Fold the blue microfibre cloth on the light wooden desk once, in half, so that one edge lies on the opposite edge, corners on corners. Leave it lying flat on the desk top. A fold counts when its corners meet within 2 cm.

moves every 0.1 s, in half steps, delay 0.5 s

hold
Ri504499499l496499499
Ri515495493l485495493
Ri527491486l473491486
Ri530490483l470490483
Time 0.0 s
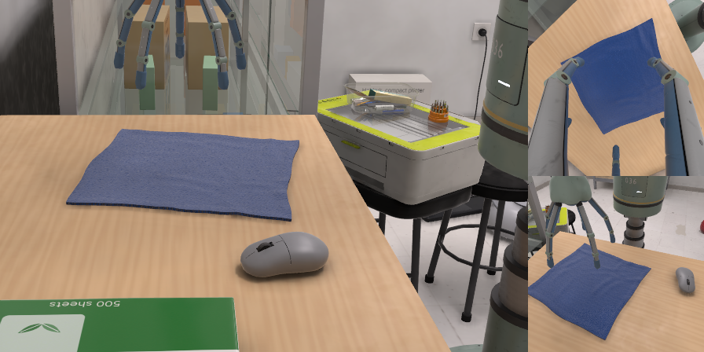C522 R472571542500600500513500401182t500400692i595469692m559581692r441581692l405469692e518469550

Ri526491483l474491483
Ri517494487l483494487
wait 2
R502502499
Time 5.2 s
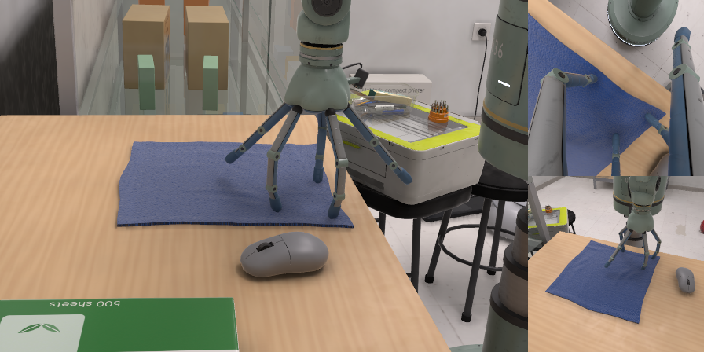C522 R524609513499600499481499402121t500434691i636456667m539553692r460555692l364456668e537479514

hold
R500496515500498500500t500503500i502499498m499498500r502498500l498499498
R501492534500494500500t500509500m495494500r505493500
R499486554500492500500t500512500m493491500r507490500
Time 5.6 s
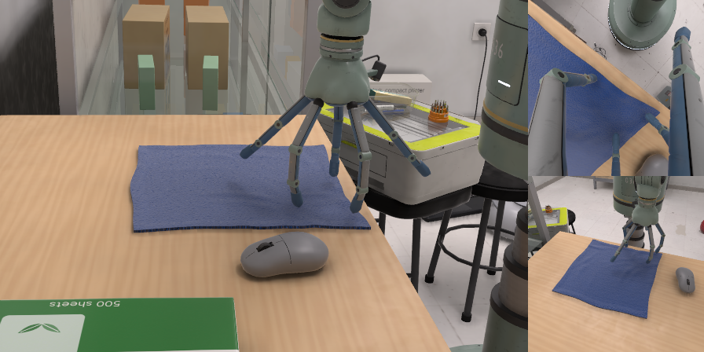C522 R529605512500600500485500401121t500433691i636456667m539554692r461554692l364456668e540475512

R498484568500492500500m493491500r507490500
R498484581501490498500t500505500m493491500r507490500
R499484591501488498500t500503500m493490500r507490500
R498488595502486501500t500507500m493490500r507490500
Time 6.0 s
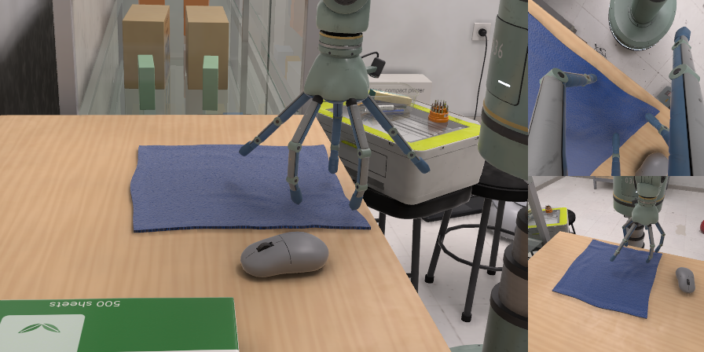C522 R529604513500600500485500401120t500434691i637456667m539554692r461554692l363456667e540474513

R496496595502486501500t500511500m493490500r507490500
R496508595502484501500t500512500m493490500r507490500
R497516593502484501500t500511500m493490500r507490500
R500520583502486501500t500511500m493490500r507490500
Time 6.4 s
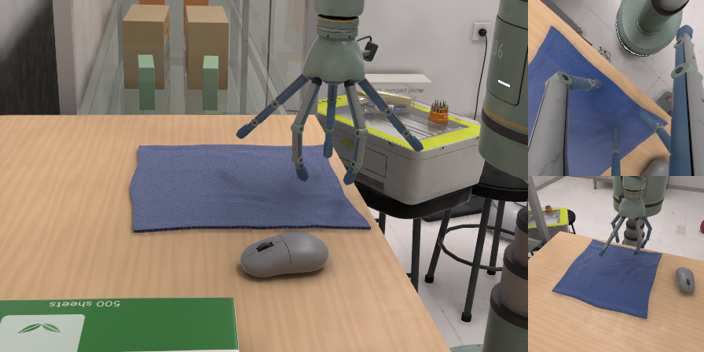C522 R529601527500600499492499400094t500446691i638455666m531543692r469542692l362455666e536470527

R499522568502488501500t500512500m493490500r507490500
R498520551502490501500t500512500m497495500r503496500
R498516535502494499500t500511500m496495500r503496500
R499508518t500505498i499500500m496495498r504495498l501500500
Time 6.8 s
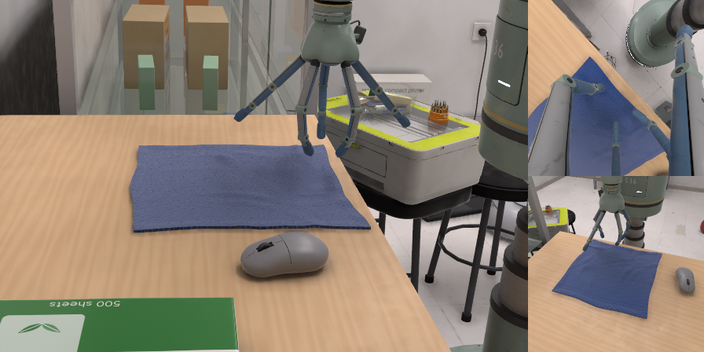C522 R528600547500600499503499400066t500457691i638455666m522531692r478530692l362455666e533469547

R500504506502498501500t500517493i497501503m488483493r512484493l503501503
Rt500500501i501500499m499499500r500499500l499500499
Rt500511497i502499498m495493497r504494497l498499498
Rt500493504i504499496m506508504r494508504l495499495
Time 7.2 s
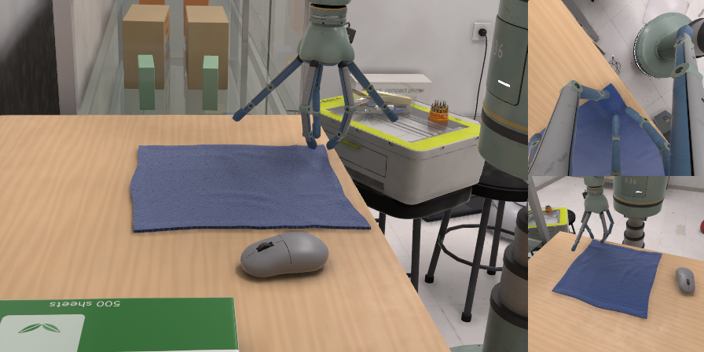C522 R528604562500600499512499401037t500472691i638455666m514519692r487518692l362455666e532473563

R500504500500502500500i504499496
R500508500m505507503
R500510500500502500500t500498501i505498495l495498495
R500510500
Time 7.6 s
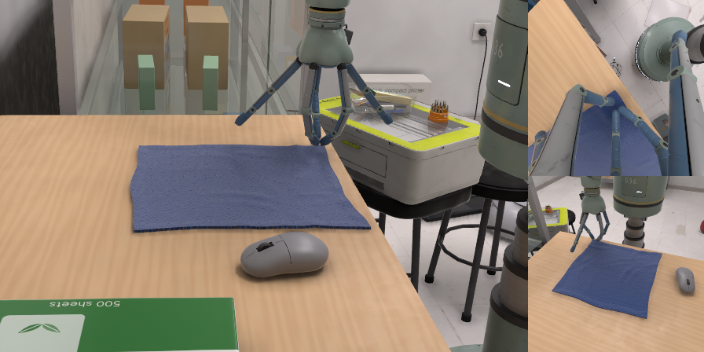C522 R528606565500600500514500401010t500486687i634456670m506508688r494508688l366456670e532474564

R500510500
R502510501
R502510501
R500512500
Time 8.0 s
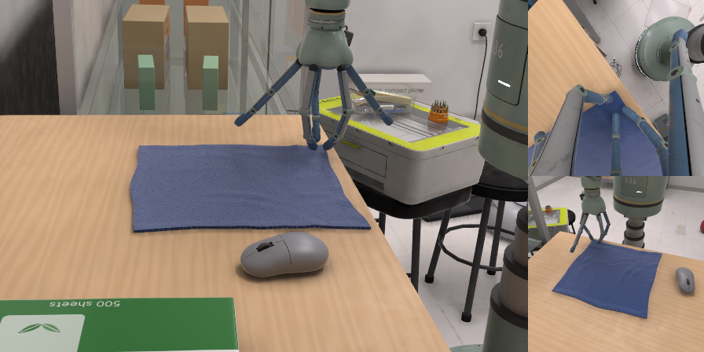C522 R528606565500600500513500401027t500480691i634456669m511515692r489515691l366456669e532475564

R500500500
hold
Rr499501500
hold
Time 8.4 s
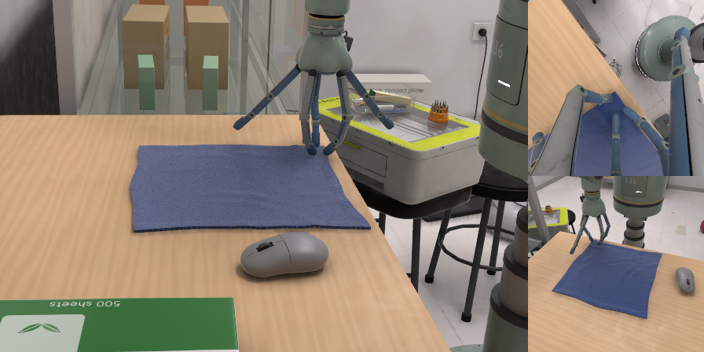C522 R528609565500600500512500401028t500480691i636456668m512516691r488516691l364456668e531477564

hold
hold
Rt500505500i502499498m497496500r502497500l498499498
hold
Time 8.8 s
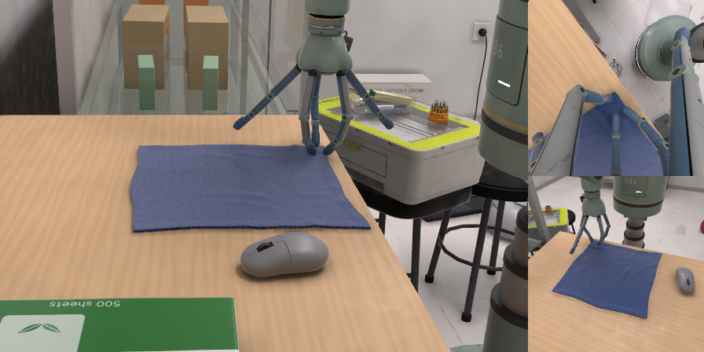C522 R528609565500600500512500401028t500480691i636456668m512516691r488516691l364456668e531477564

R502502501t500505500m497496500
Rt500505500m497496500r502497500
R500504500t500505500m497496500r502497500
R500504500t500505500m497496500r502497500
Rt500505500m497496500r503496500
Rt500504500m497496500
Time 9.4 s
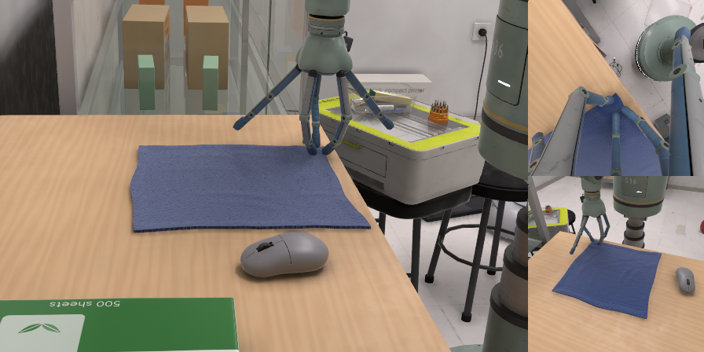C522 R528609565500600500512500401021t500484691i637456667m510513691r490514691l364456667e531477564

Rt500505500m497496500r503496500
Rt500505500m497496500r504495500
Rt500506500m497495500
R502504501502500501500t500501499m496495499r501498499
